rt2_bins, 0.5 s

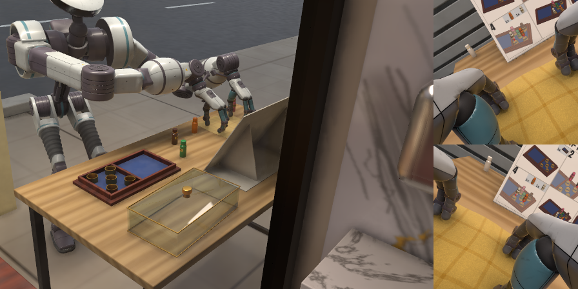R 599 432 27, -2 7 -100, 97 25 0, 61, tips 22 18 153, 30 99 155, 6 99 154. L 558 593 26, 2 -7 -100, -97 -25 0, 62, tips 22 -17 153, 30 -99 155, 6 -99 154. Camera 2057 -652 803, -72 54 -43, 57 82 7

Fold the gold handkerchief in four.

0 128 129 122 128 128 128 124 128 128 128 128 128 128 128 128 128 128 128 123 128 128 128 122 128 128 128 128 128 128 128 128 128
